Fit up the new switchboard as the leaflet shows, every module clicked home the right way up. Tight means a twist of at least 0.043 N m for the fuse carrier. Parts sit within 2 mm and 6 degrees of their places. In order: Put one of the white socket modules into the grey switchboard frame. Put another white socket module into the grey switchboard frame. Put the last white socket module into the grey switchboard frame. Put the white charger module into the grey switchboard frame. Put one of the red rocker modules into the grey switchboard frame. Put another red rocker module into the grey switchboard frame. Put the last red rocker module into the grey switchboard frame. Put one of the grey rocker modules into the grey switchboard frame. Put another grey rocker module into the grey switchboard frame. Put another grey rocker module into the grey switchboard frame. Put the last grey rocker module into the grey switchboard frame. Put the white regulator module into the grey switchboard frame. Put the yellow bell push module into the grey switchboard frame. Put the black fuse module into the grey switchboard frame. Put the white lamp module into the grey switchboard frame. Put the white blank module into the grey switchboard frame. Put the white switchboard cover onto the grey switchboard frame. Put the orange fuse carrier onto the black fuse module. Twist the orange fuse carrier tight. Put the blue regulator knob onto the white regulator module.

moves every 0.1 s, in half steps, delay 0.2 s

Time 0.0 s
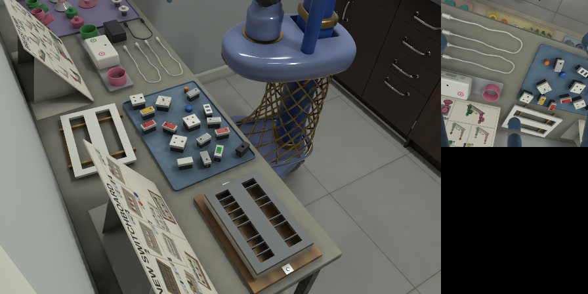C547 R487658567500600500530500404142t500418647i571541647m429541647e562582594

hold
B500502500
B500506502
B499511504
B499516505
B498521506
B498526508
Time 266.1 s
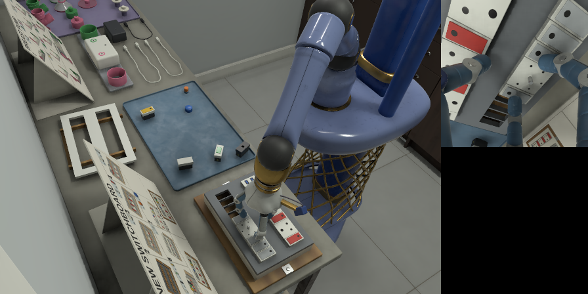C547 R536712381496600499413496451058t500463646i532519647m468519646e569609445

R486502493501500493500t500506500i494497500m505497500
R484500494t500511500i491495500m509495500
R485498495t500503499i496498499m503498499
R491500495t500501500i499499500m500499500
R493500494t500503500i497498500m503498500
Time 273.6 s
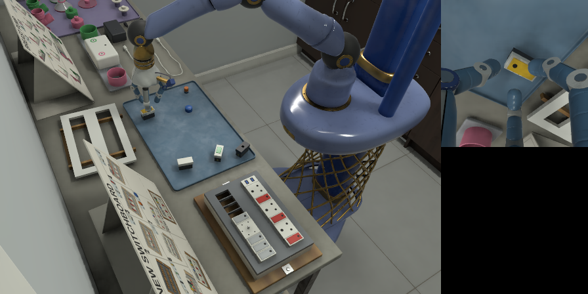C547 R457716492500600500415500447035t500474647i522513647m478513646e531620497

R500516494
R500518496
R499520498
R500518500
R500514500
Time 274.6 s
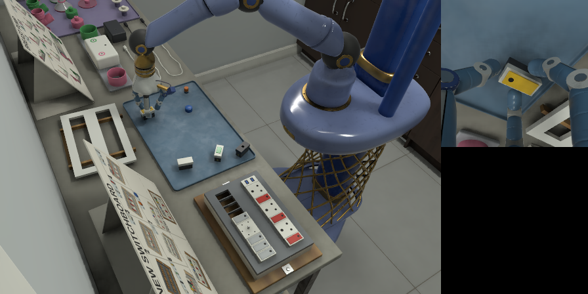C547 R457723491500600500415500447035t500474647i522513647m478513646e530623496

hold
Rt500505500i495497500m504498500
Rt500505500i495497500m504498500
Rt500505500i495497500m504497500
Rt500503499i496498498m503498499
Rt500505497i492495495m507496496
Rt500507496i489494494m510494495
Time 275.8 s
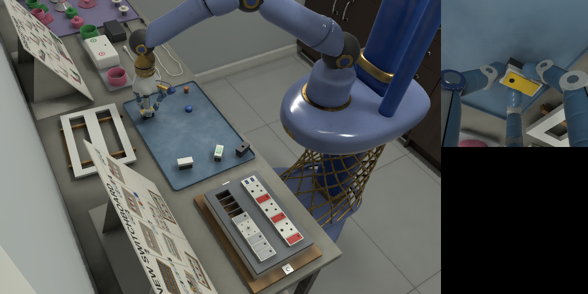C547 R457723491500600500415500447022t500481646i516509647m482510646e530623496

R501452497
R503442492
R519446473
R536458452
R542470441500502500500
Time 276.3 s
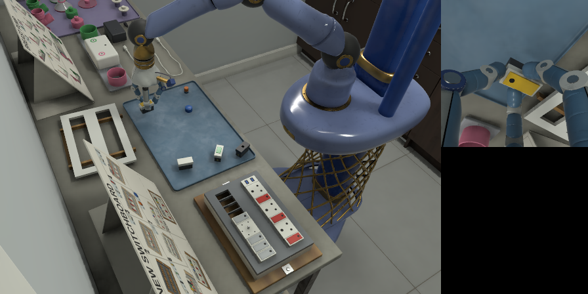C547 R457713490499600500415499447022t500481646i516509647m482510646e533618496

R543480436
R544484434
R546488433
R546492435502502499500
R546494435
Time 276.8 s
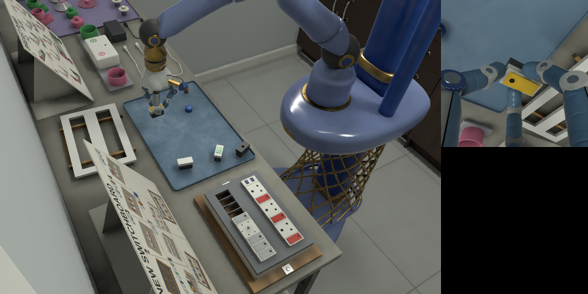C547 R469705474499600500415499448022t500481646i516509647m482510646e542608489

R546494433
R544494434499500498500
R545496436
R546500435
R546498435
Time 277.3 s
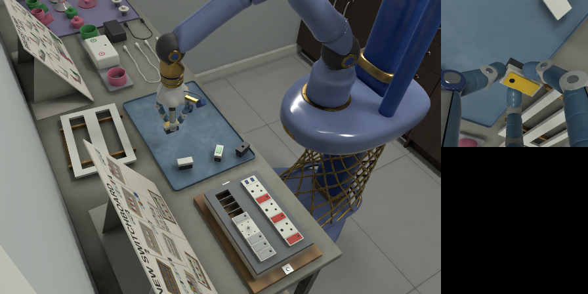C547 R481703456499600501414499449022t500481646i516509647m482510646e549603481

R545498436500502500500
R543498436
R545498436
R547498437
R546500435499502498500
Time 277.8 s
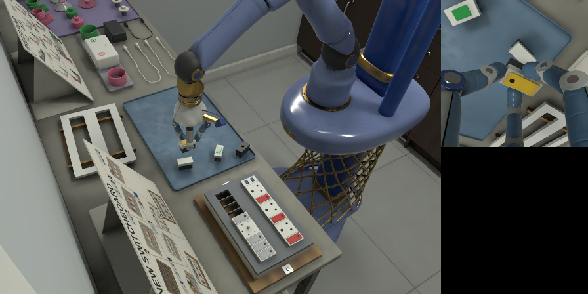C547 R494703437499600501414500450022t500481646i516509647m483510646e555601474

R546502435
R546504435
R546504435
R546504435m510497495
R546504433
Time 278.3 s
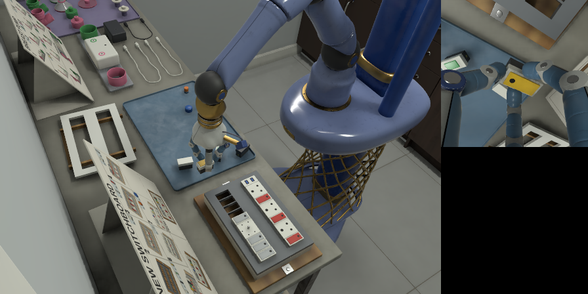C547 R507704419500600501413500450022t500481646i516509647m483510646e560601466

R547504430500502500500
R547504432
R547506437
R538506447
R527510461
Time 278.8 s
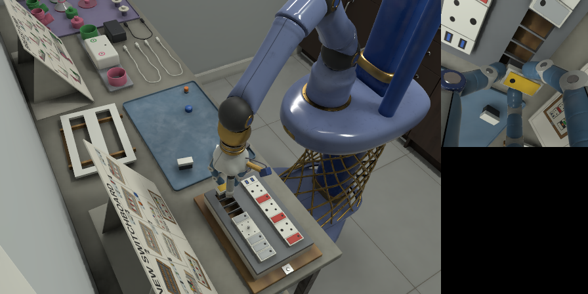C547 R520705400500600501413500451022t500481646i516509647m483510646e564604457

R512512478
R503514492i489497495m509496496
hold
hold
hold
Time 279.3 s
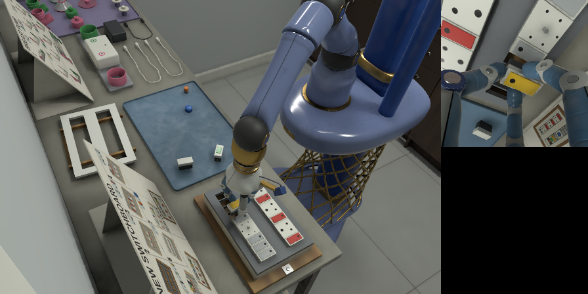C547 R526708391500600501413500451022t500482646i516509647m483510646e565607451

R500500500
hold
R503500501500502500500
R503500503500504500500
R503502501
R500506500
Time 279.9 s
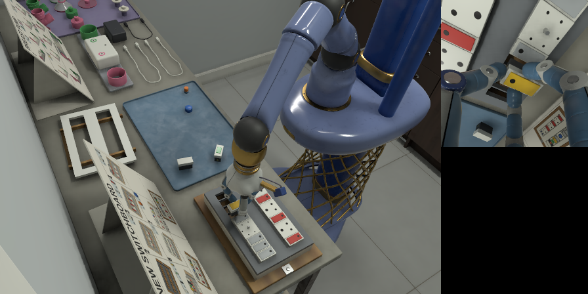C547 R526708391500600501412500452022t500482646i516509646m483510646e565607451

R500506500
R500506500
R500506500
R498506501
R498506501
